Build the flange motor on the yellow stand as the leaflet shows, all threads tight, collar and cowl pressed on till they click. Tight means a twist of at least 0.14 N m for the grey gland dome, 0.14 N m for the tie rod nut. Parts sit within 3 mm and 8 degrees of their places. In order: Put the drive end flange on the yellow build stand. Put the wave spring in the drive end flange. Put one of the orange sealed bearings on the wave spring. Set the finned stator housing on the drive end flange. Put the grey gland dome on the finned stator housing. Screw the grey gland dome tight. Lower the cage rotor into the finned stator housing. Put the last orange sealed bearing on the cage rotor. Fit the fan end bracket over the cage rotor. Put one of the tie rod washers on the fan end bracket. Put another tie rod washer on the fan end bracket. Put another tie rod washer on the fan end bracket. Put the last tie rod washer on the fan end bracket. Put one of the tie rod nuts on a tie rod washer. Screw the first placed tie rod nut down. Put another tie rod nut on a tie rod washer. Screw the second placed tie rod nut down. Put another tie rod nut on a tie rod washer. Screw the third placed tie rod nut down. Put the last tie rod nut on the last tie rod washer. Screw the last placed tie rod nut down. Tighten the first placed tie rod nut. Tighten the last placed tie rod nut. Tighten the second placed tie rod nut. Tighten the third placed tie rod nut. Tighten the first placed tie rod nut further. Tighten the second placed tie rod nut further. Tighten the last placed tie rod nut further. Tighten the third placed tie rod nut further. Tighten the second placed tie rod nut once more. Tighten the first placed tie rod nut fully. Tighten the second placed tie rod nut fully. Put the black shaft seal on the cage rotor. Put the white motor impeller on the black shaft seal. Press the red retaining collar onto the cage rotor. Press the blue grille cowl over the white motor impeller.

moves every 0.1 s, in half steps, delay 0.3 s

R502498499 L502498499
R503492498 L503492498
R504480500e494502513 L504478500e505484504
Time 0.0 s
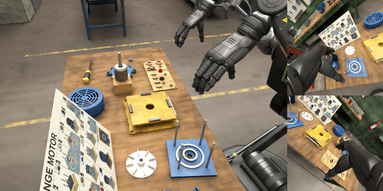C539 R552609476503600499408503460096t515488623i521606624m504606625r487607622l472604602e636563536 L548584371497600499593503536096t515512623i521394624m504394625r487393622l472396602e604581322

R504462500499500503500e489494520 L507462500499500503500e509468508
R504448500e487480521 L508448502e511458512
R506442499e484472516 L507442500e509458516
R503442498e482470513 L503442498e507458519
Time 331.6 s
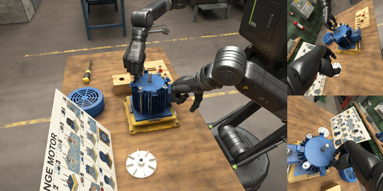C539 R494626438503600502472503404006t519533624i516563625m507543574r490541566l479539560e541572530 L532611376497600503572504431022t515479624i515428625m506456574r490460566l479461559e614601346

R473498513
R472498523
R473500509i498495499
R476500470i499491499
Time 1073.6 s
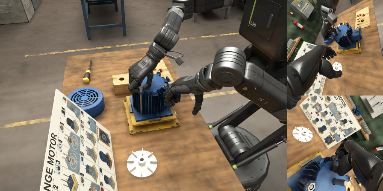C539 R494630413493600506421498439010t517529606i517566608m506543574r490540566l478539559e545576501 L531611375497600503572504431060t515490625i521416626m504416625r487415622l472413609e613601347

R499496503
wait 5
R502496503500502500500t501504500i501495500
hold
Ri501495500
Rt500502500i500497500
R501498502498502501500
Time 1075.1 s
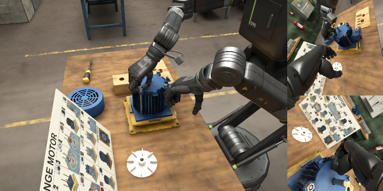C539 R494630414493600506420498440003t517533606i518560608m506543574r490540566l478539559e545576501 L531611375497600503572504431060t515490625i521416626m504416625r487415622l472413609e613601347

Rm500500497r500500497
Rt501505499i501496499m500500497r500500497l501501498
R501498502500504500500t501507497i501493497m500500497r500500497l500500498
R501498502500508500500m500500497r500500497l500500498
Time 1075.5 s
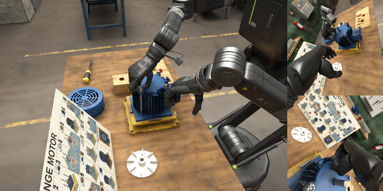C539 R494630414493600506420498441002t517533605i519558607m506543571r490540563l479539557e545576500 L531611375498600503572504431060t515490625i521416626m504416625r487415622l472413609e613601347

R501498502500510500500t500509496i501492496m500500497l500500498
R501498502500508500500t501509496m500500497r500501497l500501498
R501498502500506500500m500500497l500501498
Rm500501498l500501498
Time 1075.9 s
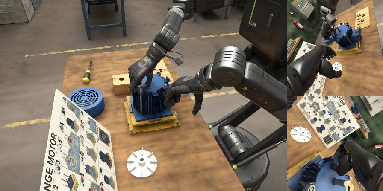C539 R494630414493600507418498443002t517534606i518557608m506543567r490540560l479540554e545576499 L531611375497600503572504431060t515490625i521416626m504416625r487415622l472413609e613601347

hold
Rm500501499r499501499l500501499
Rt502510495i502490495m500501499
R501500502500504500500t502512494i502489494r500502499
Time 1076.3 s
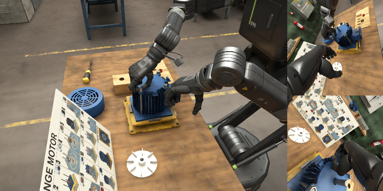C539 R494630414494600507416498446002t517534606i518557608m506544564r490541557l478541551e545576499 L531611375497600503572504431060t515490625i521416626m504416625r487415622l472413609e613601347

R503500501500508500500t502513493
R501500502500510500500
R501500502500510500500i502488493
hold
hold
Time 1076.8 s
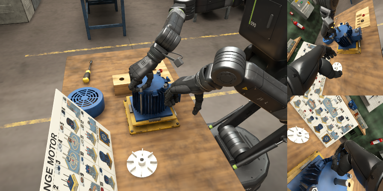C539 R494630414494600507414498450002t517534606i518557608m506545563r490543556l478542551e546576498 L531611375497600503572504431060t515490625i521416626m504416625r487415622l472413609e613601347

R501500502500504500500t503514492i503487492
R503500501500508500500t503515492i503486492
R504500502500510500500t504516491
R502500503500510500500
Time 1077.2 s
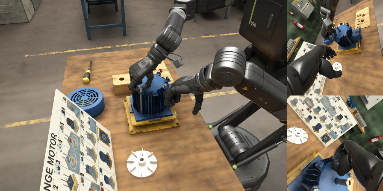C539 R494630414494600507412498452002t516534606i518557608m506545563r490543556l478542551e546576497 L531611375497600503572504431060t515490625i521416626m504416625r487415622l472413609e613601347

R502500503500508500500i503486491
hold
hold
R503502501500502500500
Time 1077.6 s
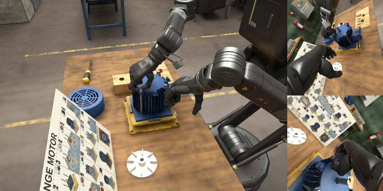C539 R494630414494600507409498458002t516534606i518557608m506545563r490543556l478542551e546576496 L531611375497600503572504431060t515490625i521416626m504416625r487415622l472413609e613601347

R502502499500506500500
R503502501500506500500
R501502502500506500500
hold
hold
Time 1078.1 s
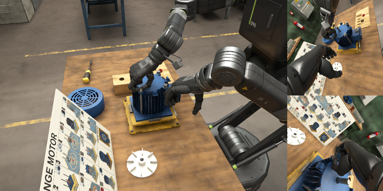C539 R494630414494600508408498460002t516534606i519558608m506545563r490543556l478542551e547576495 L532611375497600503572504431060t515490625i521416626m504416625r487415622l472413609e613601347

R500502500500504500500
R502502499500506500500
R502500499500508500500
hold
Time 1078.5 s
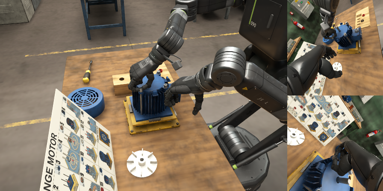C539 R494630414494600508408498462002t516534606i519558608m506545563r490543556l478542551e547576494 L532611375497600503572504431060t515490625i521416626m504416625r487415622l472413609e613601347

R501500502500504500500
Rt506517490i503485491
hold
hold
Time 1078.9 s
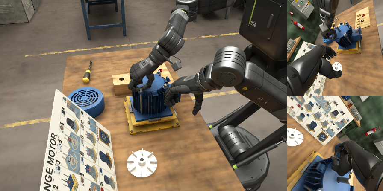C539 R494630414495600508406498466002t515534606i519558608m506545563r490543556l478542551e547576493 L531611375497600503572504431060t515490625i521416626m504416625r487415622l472413609e613601347

R502502499500504500500e504494491
R502502499500506500500
R502500499500508500500
hold
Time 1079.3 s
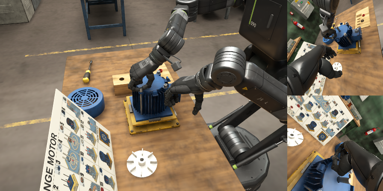C539 R494630414495600508406498467002t516534606i518558608m506545563r490543556l478542551e547576493 L531611375497600503572504431060t515490625i521416626m504416625r487415622l472413609e613601347

R500500500500504500500
hold
hold
R500502500500504500500
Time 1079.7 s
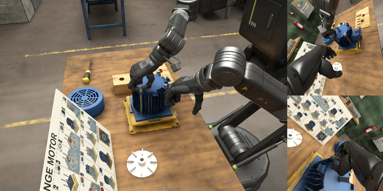C539 R494630414495600508405498470003t515534607i518558608m506545563r490543556l478542551e548575492 L531611375497600503572504431060t515490625i521416626m504416625r487415622l472413609e613602347

R502502499500506500500
R502500499500508500500
R502500499500508500500
hold
hold
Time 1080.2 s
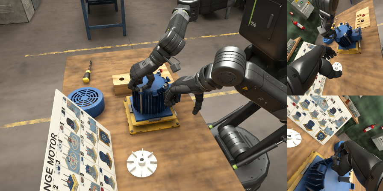C539 R494630414495600508404498472003t515534607i518558608m506545563r490543556l478542551e548575491 L532611375497600503572504431060t515490625i521416626m504416625r487415622l472413609e613601347

R500500500500504500500
R500500500500506500500
R502500499500506500500
R503502501500506500500
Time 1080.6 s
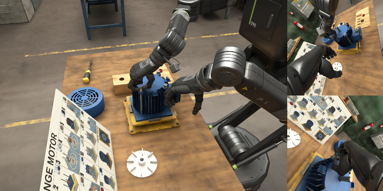C539 R494630414496600509403498475003t515534607i518558608m506545563r490543556l478542551e549575490 L531611375497600503572504431060t515490625i521416626m504416625r487415622l472413609e613601347

Rt508517489
hold
hold
R502500499500504500500
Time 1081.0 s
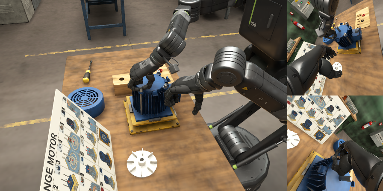C539 R494630414496600509402498478003t515534606i518558608m506545563r490543556l478542551e549575489 L531611375497600503572504431060t515490625i521416626m504416625r487415622l472413609e613601347

R502500499500506500500
R502500499498508501500
R503500498498506501500
R503500498500504500500
hold
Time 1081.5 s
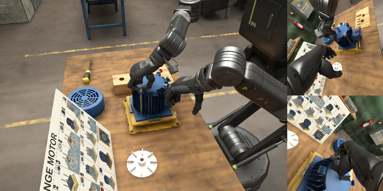C539 R494630414496600509402498481003t516534607i518558608m506545563r490543556l478542551e549575488 L531611375497600503572504431060t515490625i521416626m504416625r487415622l472413609e613602347

hold
R503500498500504500500
R503500498500506500500
R503500498498506501500
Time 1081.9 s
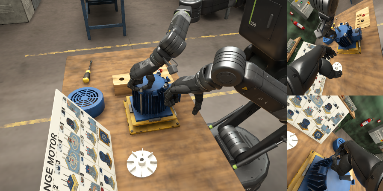C539 R494630414497600509401498483003t516534606i518558608m506545563r490543556l478542551e550575488 L531611375497600503572504431060t515490625i521416626m504416625r487415622l472413609e613601347

R503500498498506501500
hold
hold
R501498502
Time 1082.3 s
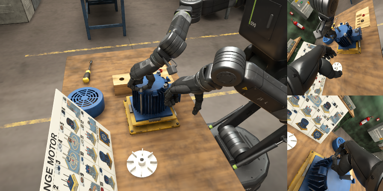C539 R494630414497600509401498486003t516534606i518558608m506545563r490543556l478542551e550575487 L531611375497600503572504431060t515490625i521416626m504416625r487415622l472413609e613601347

hold
Rt506517490i503486492
hold
Rt505515492i502488493
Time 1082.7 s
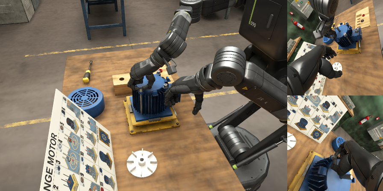C539 R494630415497600509401498487002t517534606i518557608m506545563r490543556l478542551e550575487 L531611375497600503572504431060t515490625i521416626m504416625r487415622l472413609e613601347

R501498495500496500500t502507497i501495497
R502498492500494500500t500499500i500501500
R501500490500492500500
R502500492500490500500t501498500i500502500
R503498498500490500500t501497500i500502500
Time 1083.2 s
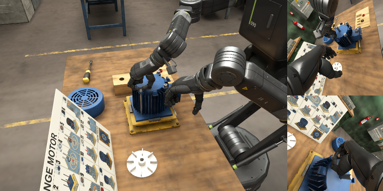C539 R494630415497600509401498485003t517533607i518558608m506545563r490543556l478542551e550575487 L531611375497600503572504431060t515490625i521416626m504416625r487415622l472413609e613601347

R500494504500494500500t500496499i499505499m500500501
R500490504t500495500i499506499m500499505r500499502l500500503
R502486503t500498500m500498507r500498506l501498505
R503488501t501501500m500498508r500498504l501497505
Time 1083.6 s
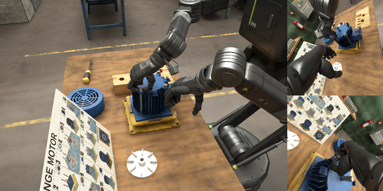C539 R494630413496600509402498480008t517530607i518561608m506545563r490543556l478542551e549575488 L531611375498600503572504431060t515490625i521416626m504416625r487415622l472413609e613602347

Rt500502500m500500506r500497504l501498504
Rr500498503l500500503
Rm500501502r500499503l500500503
R502496503500498500500
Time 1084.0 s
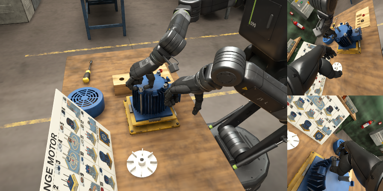C539 R494628413496600509402498479011t518528607i517565608m506543572r490540561l479539556e549575488 L531611375497600503572504431060t515490625i521416626m504416625r487415622l472413609e613601347

R503496505500490500500r500500502
R503496505499478498500m500500501r500501501
R504498502499468498500r500501501
R504498502501462497500r500501501
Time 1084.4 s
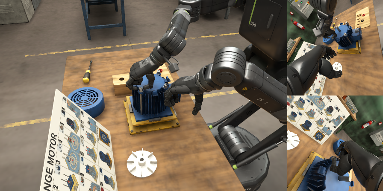C539 R494628413496600509403498477011t517529607i517566608m506544574r490539564l479539559e549575489 L531611375498600503572504431060t515490625i521416626m504416625r487415622l472413609e613601347

R504498502501460497500
R502498503501462497500
R502498503501464497500
R502498503501470497500e495496519
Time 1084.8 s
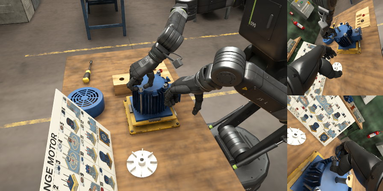C539 R495628413496600509410500457010t517529607i517566608m506544574r490540565l479539559e547575494 L531611375497600503572504431060t515490625i521416626m504416625r487415622l472413609e613601347

R504498502499480498500
hold
hold
R501498502
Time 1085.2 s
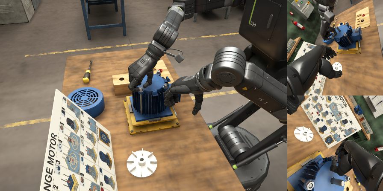C539 R495628413495600508423502437010t517529607i517566608m506544574r490540566l479539559e545576499 L531611375498600503572504431060t515490625i521416626m504416625r487415622l472413609e613602347

hold
R503504501500502500500
R503510501500504500500
R504512502500504500500
R502504503500504500500
hold
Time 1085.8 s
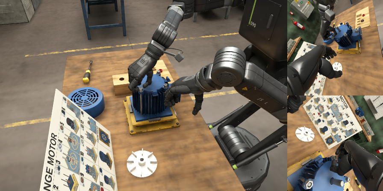C539 R495629413496600508423502436010t517529607i517566608m506544574r490540566l479539559e545576500 L531611375498600503572504431060t515490625i521416626m504416625r487415622l472413609e613602347

hold
hold
hold
hold
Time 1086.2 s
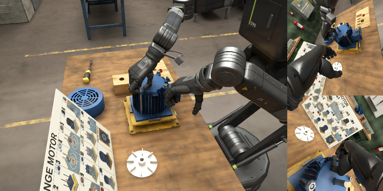C539 R495630413496600508422502438010t517529607i517566608m506544574r490540566l479539559e545576499 L531611375497600503572504431060t515490625i521416626m504416625r487415622l472413609e613602347

R502498503501502502500t500504500i500496500
R501496502t500505500
R501496502500502500500i500495500
Ri500496500
R502498503
R502498503498502501500t500498499i500499499
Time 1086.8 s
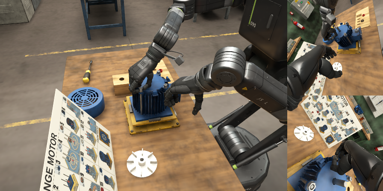C539 R495630413495600509421502439005t517533607i518562608m506544574r490540566l479539559e545576499 L531611375497600503572504431060t515490625i521416626m504416625r487415622l472413609e613602347

Rt501500498i501497498m500500497r500500498l500500498
Rt501501498r500500497l501500497
Rt501503498i501496498m500500497
Rt500503499i500496499m500500497r500500497l501501497
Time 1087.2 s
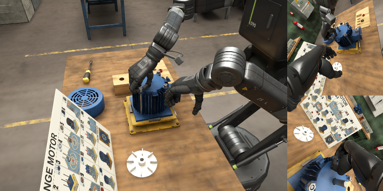C539 R495630413495600508420501440004t517533606i518560607m506544574r490540565l479539559e545576499 L531611375498600503572504431060t515490625i521416626m504416625r487415622l472413609e613602347

Rm500500497r500500497
Rt500503500i501495499m500500497l500500498
R502496503500502500500t500505498i501493497m500500497r499500497l500500498
R502498503500506500500t500507497i501492496m500500497l500500498
R502498503500508500500t501508497i502491496m500500497r500501497l500501498
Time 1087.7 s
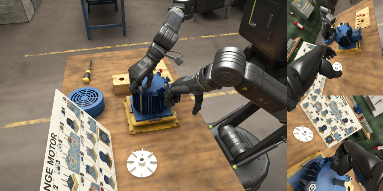C539 R495630413495600508420501440002t518534605i518559607m507544569r491540561l479540555e545576499 L531611375497600503572504431060t515490625i521416626m504416625r487415622l472413609e613602347

R502498503500510500500t501508497m500500497r500501498l500501498
R502498503500508500500
Ri501491495m500501498r500501499l500501499
hold
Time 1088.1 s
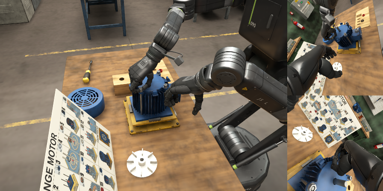C539 R495630413496600508418501443001t518535606i519558608m507544565r490540558l479541552e545576498 L531611375498600503572504431060t515490625i521416626m504416625r487415622l472413609e613602347

hold
R502498503500504500500t501510495i501488493r499501499
R502498503500508500500t502511494
R503498505500510500500i503487492r499502499
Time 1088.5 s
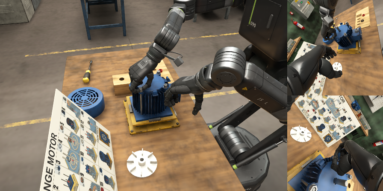C539 R495630413496600508416501445002t518535606i519558608m507545563r490542557l478542551e545576498 L531611375498600503572504431060t515490625i521416626m504416625r487415622l472413609e613602347

R503498505500510500500
hold
R503498505500504500500
hold
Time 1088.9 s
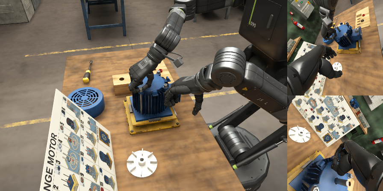C539 R495630413497600508414501450002t517535606i518559608m507545563r489543556l478542551e546576497 L531611375498600503572504431060t515490625i521416626m504416625r487415622l472413609e613602347

hold
R503500505500504500500t503513493i503486491
R505500504500506500500t503514493i503485491
R503498505500508500500t503514492
R503498505500508500500
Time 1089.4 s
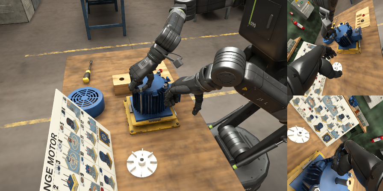C539 R495630413497600509413501451002t517535606i519559608m507545563r489543556l478542551e546576496 L531611375497600503572504431060t515490625i521416626m504416625r487415622l472413609e613602347

hold
hold
R504498507502504499500t504516491i504483489
R503498505502506499500
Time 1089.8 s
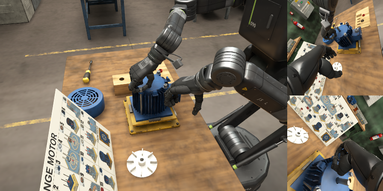C539 R495630413497600508411501455002t517535606i518559608m507545563r489543556l478542551e546576495 L531611375498600503572504431060t515490625i521416626m504416625r487415622l472413609e613602347

R503500505500508500500
hold
R503500505500504500500
hold
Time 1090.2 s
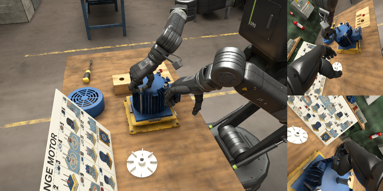C539 R495630413497600509410501457002t517535606i518559608m507545563r489543556l478542551e547576494 L531611375498600503572504431060t515490625i521416626m504416625r487415622l472413609e613602347

hold
R503500505500504500500t504518490i504482488
R503500505500506500500
R503498505500508500500i504481487
R503498505500508500500
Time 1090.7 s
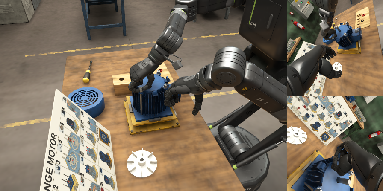C539 R495630413497600509409501459002t516535606i518559608m507545563r489543556l478542551e547576494 L531611375498600503572504431060t515490625i521416626m504416625r487415622l472413609e613602347

hold
hold
R503498505501504497500
R501498506501506497500
